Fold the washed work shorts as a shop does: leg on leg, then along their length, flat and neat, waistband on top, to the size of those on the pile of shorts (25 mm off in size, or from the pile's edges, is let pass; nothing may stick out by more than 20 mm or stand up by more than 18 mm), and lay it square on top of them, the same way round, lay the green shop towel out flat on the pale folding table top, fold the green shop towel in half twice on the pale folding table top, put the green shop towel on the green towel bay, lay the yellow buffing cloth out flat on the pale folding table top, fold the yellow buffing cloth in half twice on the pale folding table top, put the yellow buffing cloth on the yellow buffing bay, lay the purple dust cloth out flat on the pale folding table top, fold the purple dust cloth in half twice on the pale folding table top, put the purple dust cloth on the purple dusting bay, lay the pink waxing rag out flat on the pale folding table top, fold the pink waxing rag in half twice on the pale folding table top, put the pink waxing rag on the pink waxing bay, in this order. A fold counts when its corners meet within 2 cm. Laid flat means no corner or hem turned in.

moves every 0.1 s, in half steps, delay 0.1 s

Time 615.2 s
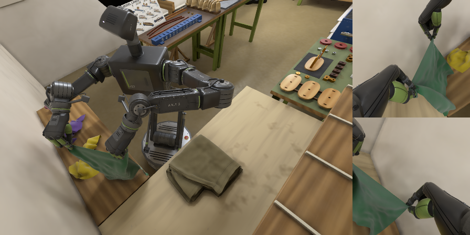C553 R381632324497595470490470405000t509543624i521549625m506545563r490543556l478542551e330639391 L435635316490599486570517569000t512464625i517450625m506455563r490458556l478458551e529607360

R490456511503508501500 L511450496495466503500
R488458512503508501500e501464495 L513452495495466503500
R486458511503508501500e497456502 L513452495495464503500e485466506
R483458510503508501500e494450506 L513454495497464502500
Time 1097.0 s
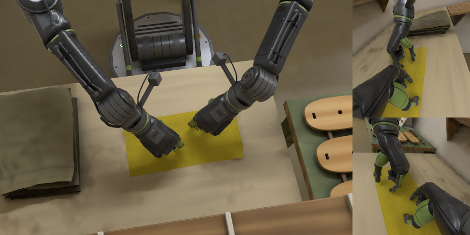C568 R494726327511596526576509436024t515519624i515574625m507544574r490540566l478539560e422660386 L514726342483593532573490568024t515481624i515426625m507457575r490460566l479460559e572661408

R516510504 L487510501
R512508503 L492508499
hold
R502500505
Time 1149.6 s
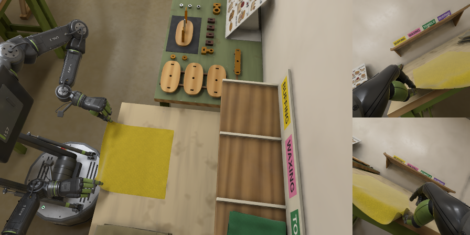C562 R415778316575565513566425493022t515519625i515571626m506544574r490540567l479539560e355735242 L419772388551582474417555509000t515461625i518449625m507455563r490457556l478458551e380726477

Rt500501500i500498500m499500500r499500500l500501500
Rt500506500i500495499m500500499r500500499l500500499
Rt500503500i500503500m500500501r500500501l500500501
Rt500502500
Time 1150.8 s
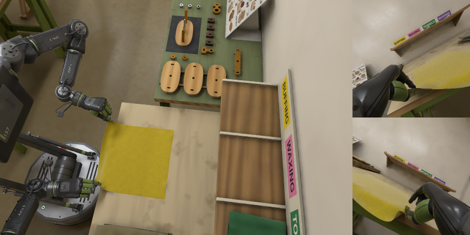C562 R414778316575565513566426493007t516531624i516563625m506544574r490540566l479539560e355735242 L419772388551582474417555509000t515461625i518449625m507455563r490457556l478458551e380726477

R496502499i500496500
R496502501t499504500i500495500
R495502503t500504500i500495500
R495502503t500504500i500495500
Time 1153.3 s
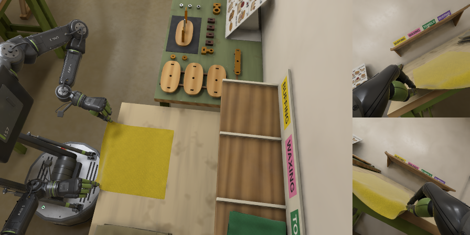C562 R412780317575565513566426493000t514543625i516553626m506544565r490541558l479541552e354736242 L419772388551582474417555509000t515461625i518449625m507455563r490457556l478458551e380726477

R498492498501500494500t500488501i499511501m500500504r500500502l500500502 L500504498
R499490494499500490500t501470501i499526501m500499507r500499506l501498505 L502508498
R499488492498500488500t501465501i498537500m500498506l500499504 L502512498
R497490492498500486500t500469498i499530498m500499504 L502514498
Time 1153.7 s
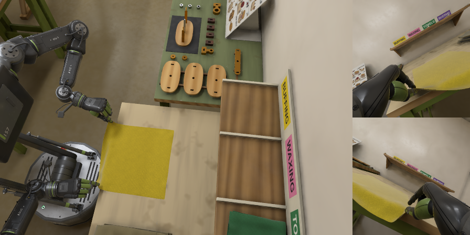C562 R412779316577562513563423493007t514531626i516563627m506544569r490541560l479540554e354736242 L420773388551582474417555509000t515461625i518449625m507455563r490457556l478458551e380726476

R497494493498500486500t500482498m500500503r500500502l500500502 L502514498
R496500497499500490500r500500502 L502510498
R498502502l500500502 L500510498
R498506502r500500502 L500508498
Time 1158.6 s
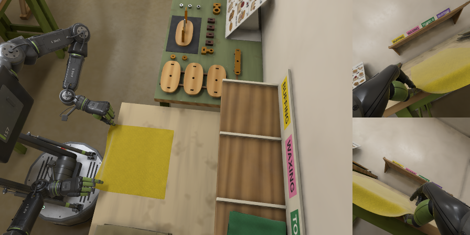C562 R414781318582555512556417494020t515522625i515571625m506543575r491540566l479539559e356741246 L421779387551582474417555509000t515461625i518449625m507455563r490457556l478458551e381729474

Rt500501500i500499500m500501500r499500500l500501500
Rt501506499i501497499m500500499r500500499l500500499
Rt500499500i500501500m500500502r500500501l500500501
Rt500503500i500495500m500500499r500500499
Rt500498501i500503501m500500501r500500501
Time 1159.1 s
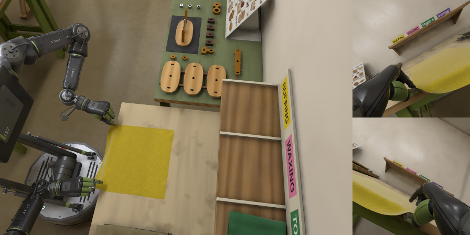C562 R414781318582556513557418494016t515523624i515566625m507543573r490540565l478539559e356740246 L421779387551582474417555509000t515461625i518449625m507455563r490457556l478458551e381729474

R498500500t500504500i500498500m499500500r500501500
Rt500504500i500496500m500500501r500500501
R496502501t500505500i500496500
R496502501t500504500i500496500
R496504499t500504500i500496500
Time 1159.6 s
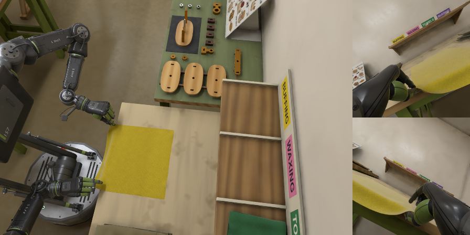C562 R414781318582556513557418494010t515528624i516563625m506543574r490540566l478539559e356741246 L421779387551582474417555509000t515461625i518449625m507455563r490457556l478458551e381729474

Rt500504500i500496500
R496502501i500496500
R496502501t500504500i501496500
R496502499t500504500i501496500
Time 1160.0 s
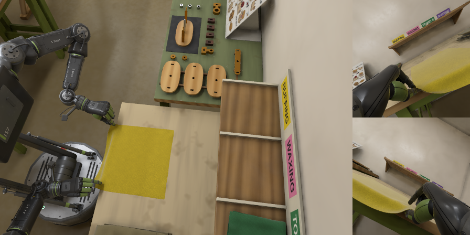C562 R414782318582556513557418494004t515532624i516559625m507543574r490540566l478539559e356741246 L421779387551582474417555509000t515461625i518449625m507455563r490457556l478458551e381729474

R496502501t499504500i500496500
R496502501t499504500i500496500
R496502501t500504500i501495500
Rt500504500i501495499
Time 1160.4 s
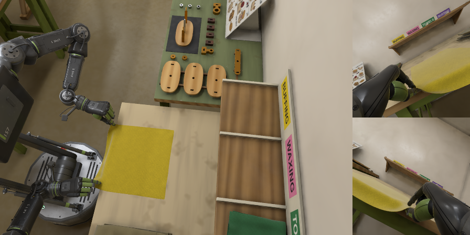C562 R413783319582556513557418494000t515537624i516554626m507543574r490540566l478539559e355742246 L421779387551582474417555509000t515461625i518449625m507455563r490457556l478458551e381729474

R498500500t500504500i501495499
Rt500506500i500495499
Rt500507500
Ri500498499
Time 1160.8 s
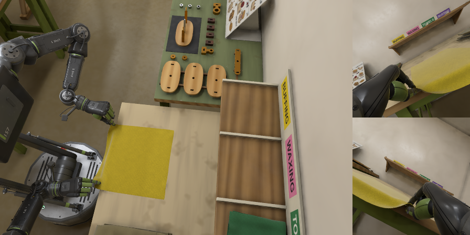C562 R413783319582556513557418494000t515538626i516553626m507543574r490540566l478539559e355742246 L421779387551582474417555509000t515461625i518449625m507455563r490457556l478458551e381729474

Rt501508497i501493498r500500499
Rt501512495i502487496m500500497r500500497l501500497
hold
Rm500500497r500500497
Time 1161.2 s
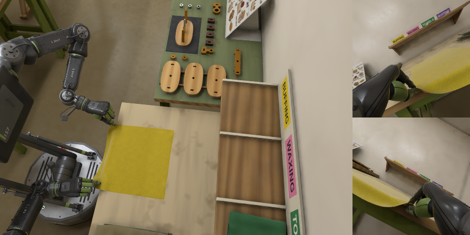C562 R413783319582556513557418494000t514539625i516552626m507543572r490540564l479539558e355742246 L421779387551582474417555509000t515461625i518449625m507455563r490457556l478458551e381729474

Rm500500497r500500497l500500498
Rm500500497l500500498
Rm500500497r500500497l500501498
R500494498499502504500m500500497r500500497l501501498 L498496500500500502500
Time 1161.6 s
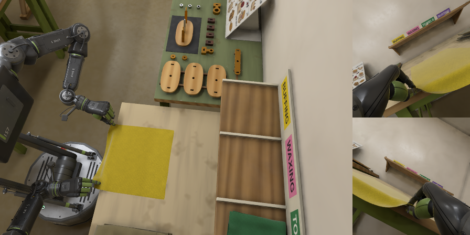C562 R413783319582556513557418494000t514539625i517552626m507543569r490540561l479540555e355742246 L421779387551582474417555509000t515461625i518449625m507455563r490457556l478458551e381729474

R504488499501502508500m500500497l500501498 L498494500499500504500
R506482499502500514500m500500497r500501498l500501498 L500488500501500506500
R508476499503500521500m500500497 L502484500501500506500
R510470499502500527500m500501498l500501498e508464483 L502480500501500508500
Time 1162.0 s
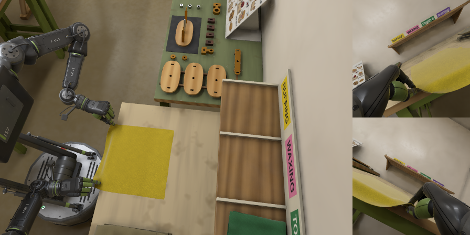C562 R413782318578561513562422494000t514539625i517552626m507544565r490540558l479541553e355740245 L421778387549583474415552509000t515461625i518449625m507455563r490457556l478458551e381728475

R510468499502500529500r499501499 L500478498501500510500
R510466499502500531500m500501499 L502476498501500510500
R510466499504500531500r500501499 L502474498501500510500
R510466499504500531500r500502499 L502472500502500514500
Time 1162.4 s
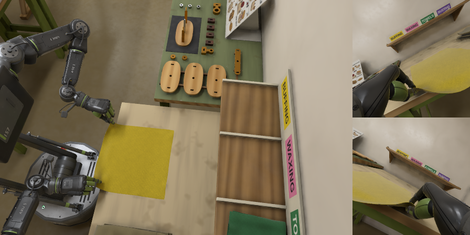C562 R416776318564576514577436492000t514540625i516552626m507545563r490541557l478542551e357732241 L422774387543587474412547509000t515460625i518449625m507455563r490457556l478458551e382724476

R508468497502500531500 L504470501503500521500
R508468497502500531500e516448490 L510468503503500523500
R510466497504500531500 L512466502503502523500
R512462498504498531500 L512462502503502523500
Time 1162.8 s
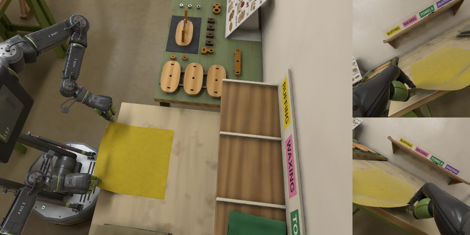C562 R417770318545588516589456491000t514540625i516552626m507545563r490543556l478542551e359722239 L423768387531592476406534510000t515460625i518449626m507455563r490457556l478458551e383718477

R512464500503498533500 L510462499503502525500
R512462500502498531500 L510462499503500525500
R512462500502498531500 L512464498503500525500e515456494
R512462500502500531500 L512462498503502523500
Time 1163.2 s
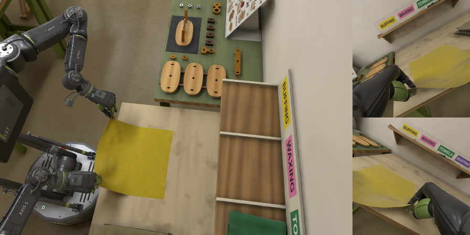C562 R420762318524595518597477491000t514540625i516552626m507545563r490543556l478542551e362712238 L425760387514596478402517511000t515460625i518449626m507455563r490457556l478458551e385709477

R512458500502500529500 L512460500503502523500
R510460499502498527500 L512460500503502523500
R508460499503498525500 L510458497503502521500
R506466499501498520500 L508464497502502516500
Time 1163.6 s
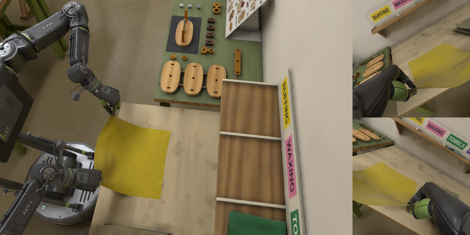C562 R422754318503598520600498492000t514540625i516552626m507545563r490543556l478542551e365703239 L428752387497598479401500513000t515460625i518449626m507455563r490457556l478458551e388701476

R506472499502500514500 L506474499502500512500
R504482501501500510500 L502484498501500508500
L500492500
R498496500
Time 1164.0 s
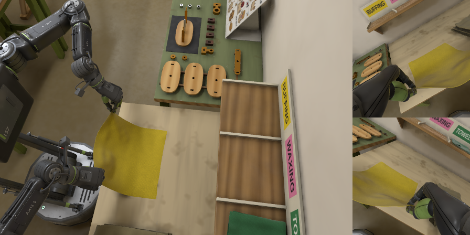C562 R423749318492597521599510493000t514540625i516552626m507545563r490543556l478542551e368699240 L429747386487597481401490513000t515460625i518449626m507455563r490457556l478458551e390697474

hold
R498498500
hold
L498498500
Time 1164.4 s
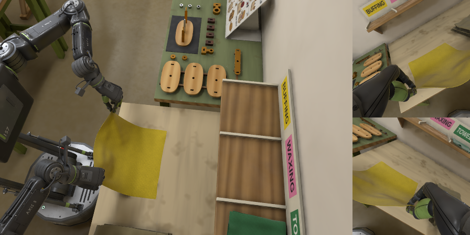C562 R423748318491597521599511493000t514540625i516552626m507545563r490543556l478542551e368698240 L429747387487597481401490513000t515460625i518449626m507455563r490457556l478458551e390697474

hold
R498498500
R498498498502500500500 L498498502502500502500
R501500494 L500500502
R501504492502500502500 L501500504500502502500
R501504492 L503500505500502502500
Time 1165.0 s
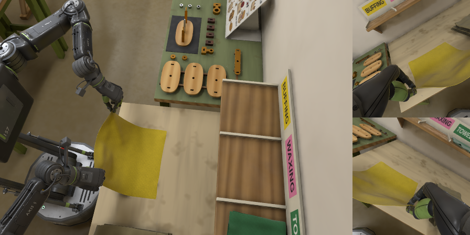C562 R423749317491597522599511493000t514540625i516552626m507545563r490543556l478542551e367699240 L429747387486597481402488514000t515460625i518449626m507455563r490457556l478458551e390697474

R503502492500500502500 L503498505502500502500
R503502494500500502500 L500498502502500502500
R501502494 L500498500500500502500
R499500496500500502500
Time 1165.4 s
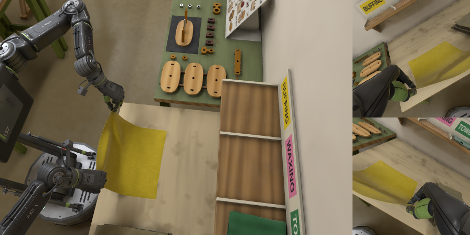C562 R424750315489597522599513493000t514540625i516552626m507545563r490543556l478542551e367699239 L430747388484597482402486514000t515460625i518449626m507455563r490457556l478458551e390697474

hold
hold
hold
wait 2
R498494500501502504500e502490502 L500494502501498504500e502500500
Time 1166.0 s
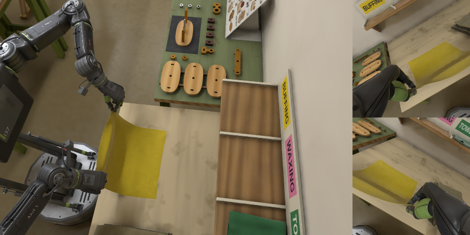C562 R424750315488597522599514493000t514540625i516552626m507545563r490543556l478542551e366699239 L430747388484597482402486514000t515460625i518449626m507455563r490457556l478458551e390697474

R498488500501502508500 L500490502501498510500e505490493
R500482498500504514500 L502484500502496516500
R503480496501506520500 L504480501503494519500
R502480498503506523500 L504480499503494521500
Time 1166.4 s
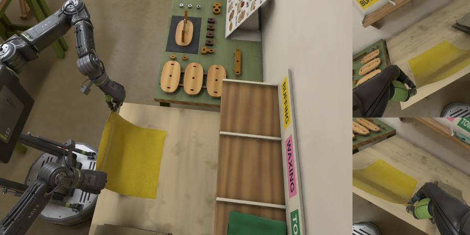C562 R424748315483596523598520491000t514540625i516552626m507545563r490543556l478542551e367697240 L430745388477596482403479512000t515460625i518449626m507455563r490457556l478458551e391695472

R502480498501506524500 L504480501505494523500
R504478499501506524500 L502478500505492523500
R504478499501508522500 L500480500503492523500
R502480498501508522500 L500480498503494523500
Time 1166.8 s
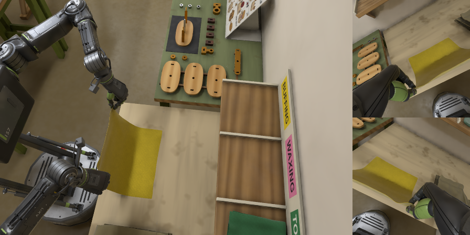C562 R425744314467591525592537487000t514540625i516552626m507545563r490543556l478542551e372695243 L431741388463591483407464506000t515460625i518449626m507455563r490457556l478458551e395693468

R502482498501506520500 L502482500503494523500
R502486500502504516500 L504486501503494519500
R500488498500502512500 L502488502502496512500
hold
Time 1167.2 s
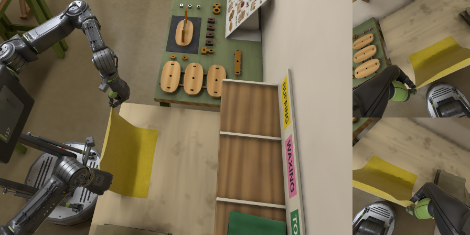C562 R425740314455585528585550483000t514540625i516552626m507545563r490543556l478542551e375693246 L431738388449585483414449501000t515460625i518449626m507455563r490457556l478458551e398691464

R498496500500502502500
hold
R498498500500500500500
hold
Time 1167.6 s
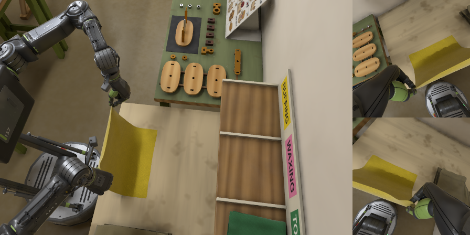C562 R425739314453584528583553482000t514540625i516552626m507545563r490543556l478542551e376693247 L431737388448583483415447500000t515460625i518449626m507455563r490457556l478458551e398691464

hold
L498498500
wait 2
R498504500 L498504500
R498514498e498500498 L500512500
R499524496 L502522498
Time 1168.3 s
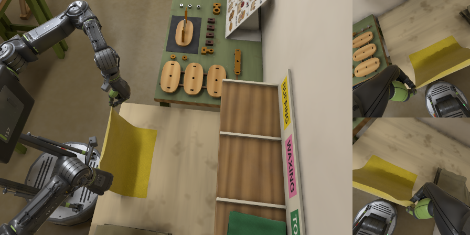C562 R425740314453584528583553482000t514540625i516552626m507545563r490543556l478542551e376693247 L431737388448584483415447500000t515460625i518449626m507455563r490457556l478458551e398691464

R501532496 L505530497
R502538498 L505538495
R506538499 L507540495
R508536499 L508538497
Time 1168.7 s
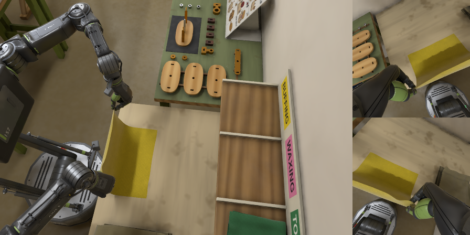C562 R426747313453584528583553482000t514540625i516552626m507545563r490543556l478542551e376695247 L432744387448583483415447500000t515460625i518449626m507455563r490457556l478458551e399694463

R508538499500500500500 L512536500
R508536499 L514534500
R512532500 L514532498e507508491
R516530498500500502500 L519530497
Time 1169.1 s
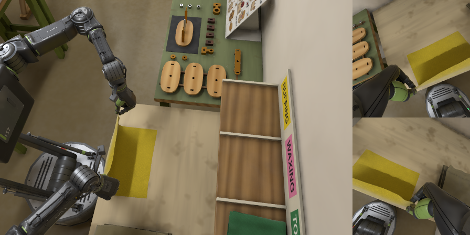C562 R428755313452583528583553483000t514540625i516552626m507545563r490543556l478542551e377699247 L435752386448583483415447500000t515460625i518449626m507455563r490457556l478458551e400698462

R521528497 L527530494500498500500
R525528495 L531532494
R527524496500500500500 L533530497500500500500
R527524498 L533528499
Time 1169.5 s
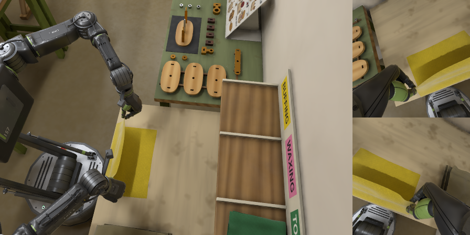C562 R433762312451583528582554483000t514540625i516552626m507545563r490543556l478542551e380702250 L441759385447583482416446500000t515460625i518449626m507455563r490457556l478458551e403700458

R529524498 L533526499500500500500
R529522498500500500500 L533524497
R525520497 L529524496500500500500
R522520499 L529524498
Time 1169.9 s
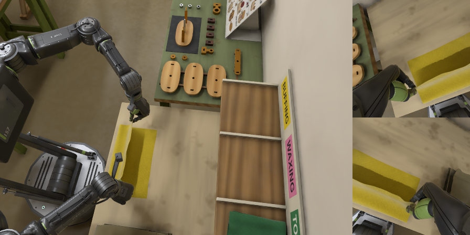C562 R439767312451582528582555483000t514540625i516552626m507545563r490543556l478542551e383705254 L449766385446583483416446500000t515460625i518449626m507455563r490457556l478458551e406703454

R522518499 L527522498
R522516499 L527520498
R520516499 L527518496
R520514499 L527516498
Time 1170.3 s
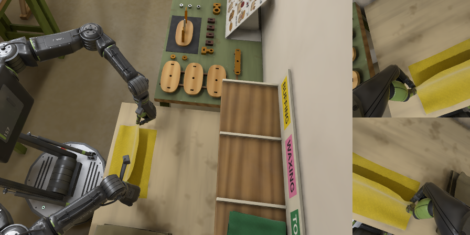C562 R445772311451582528582555483000t514540625i516552626m507545563r490543556l478542551e386707257 L455771384446583483416445500000t515460625i518449626m507455563r490457556l478458551e408706449

R521512497 L523512497
R519508497 L520512499
R516508498 L518512499
R516506498 L518512501
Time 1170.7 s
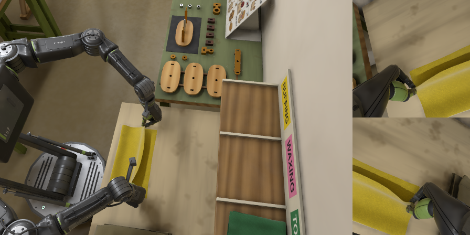C562 R449775311451582528582555483000t514540625i516552626m507545563r490543556l478542551e388709261 L461774383446583483416445500000t515460625i518449626m507455563r490457556l478458551e410709444

R516506498 L518512501
R514504498 L516510498
R510504499 L512508498
R508502499 L508504499
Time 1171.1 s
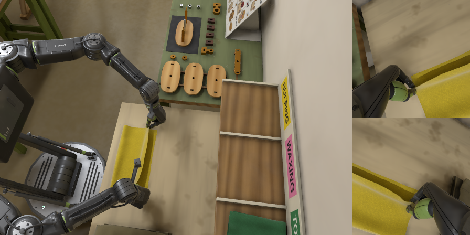C562 R453777310451582528582555483000t514540625i516552626m507545563r490543556l478542551e390710264 L465777383446583483416445500000t515460625i518449626m507455563r490457556l478458551e411711440

R506500499 L506500499
L504498501
hold
R498498502
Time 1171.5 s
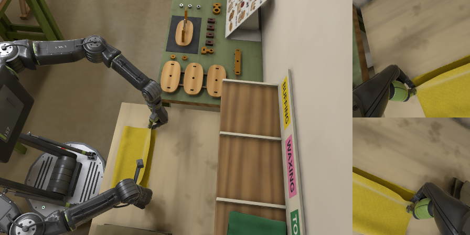C562 R455778310451582528582555483000t514540625i516552626m507545563r490543556l478542551e391711265 L467778383446583483416446500000t515460625i518449626m507455563r490457556l478458551e412711438

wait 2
L498498500
R500500500
R502500500 L500498498
R506500501 L502498498
R508500499 L504500499
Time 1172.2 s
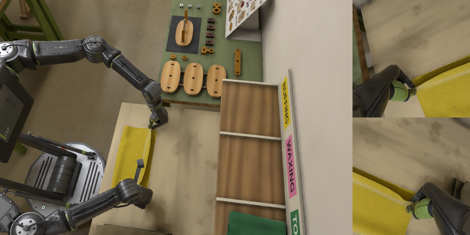C562 R456778310451583528582555483000t514540625i516552626m507545563r490543556l478542551e392711266 L468778383447583483416446500000t515460625i518449626m507455563r490457556l478458551e412711437

R508502499 L506500499
R508502501 L506500499
R506502501 L504498501
R504500501 L502498502
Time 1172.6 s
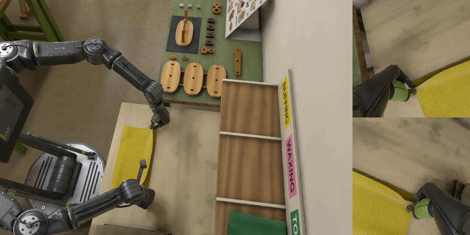C562 R458779310451582528582555483000t514540625i516552626m507545563r490543556l478542551e392712268 L469779383446583483416446500000t515460625i518449626m507455563r490457556l478458551e412712435

L500498502
L498498500
R498498500
hold
Rt502511497 Lt501486495i501513495
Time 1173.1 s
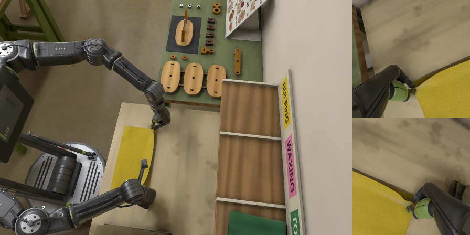C562 R459779310451583528582555483000t514540625i516552626m507545563r490543556l478542551e393712269 L470779383447583483416446500000t515460625i518449626m507455563r490457556l478458551e412712435

R498496500t501505498i501495498m500500503r500499502l500499501 Lt501492497i500506497m500500503r500501502l500501501
Rt501494500i499506500m500499506r500499504l501498505 L498496500t501504499i499493500m500501506r500502507l501502505
R500494500t501487500i499513500m500499510r500497507l501497506 L498494500t501512500i498484501m499501510r500502505l501503506
Rt501486500i499514499m500499508r500498507l500499505 L498492502t501513500i498481500m500501508r500501503l501502506
R498494500r500499505 L498492502i499489499m500500502r500500502
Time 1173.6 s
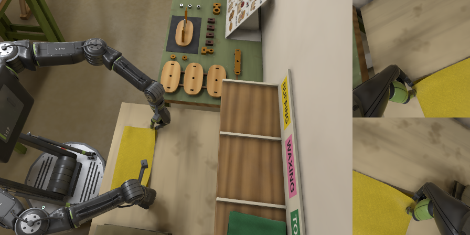C562 R459779310451583528582555483000t515535625i516558626m507544569r490541560l479540555e393712269 L470779383447583483416446500000t515464624i516443626m506456569r490459561l479460555e412712435

R498494500t500496500i499504500m499500502r500500502l500500502 Lt500504500i500497499m500500502l500500503
R502494498r500500502 L500494500r500500502
R504496499m500500501l500500502 L502496500r500500502
R508498497i500499500 L506498503r500500502
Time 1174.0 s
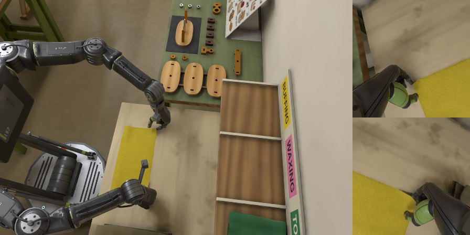C562 R459778310451583528582555483014t515526625i515568626m506543574r490540565l479539558e393712269 L470778383447583483416446500014t515474625i515432625m506457574r490459563l479461559e412711435

R513500496 L510500503r500500502
R515500494 L512500504
R517498492500500498500l501500500 L514498504500500498500
R521496491499500492500e508494513 L515494506499502494500
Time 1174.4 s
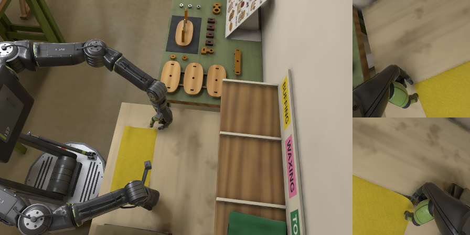C562 R462778309451582528582555483014t515526625i515567626m507543574r490540566l478539559e395712272 L472778383446583483416446500014t515474625i515432625m506457574r490460566l479461560e413712432

R524494489498498488500 L517492506500504488500e502492500
R524490485496498485500 L519490509500502484500
R524488485496498483500 L521486507500502484500
R518488488496498483500 L516488504500504484500
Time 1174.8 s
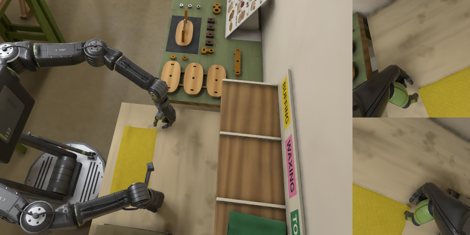C562 R468778306457586526586548483014t515526625i515567626m507543574r490540566l479539559e396711273 L477777385453586484412452502014t515474625i515432625m506457574r490460566l479461560e413710433

R509488495496496483500 L508486503499504482500
R500480498497494477500 L498480502497504477500
R494470501496494471500 L494470501498506473500
R490464501496494471500 L490464501498508471500
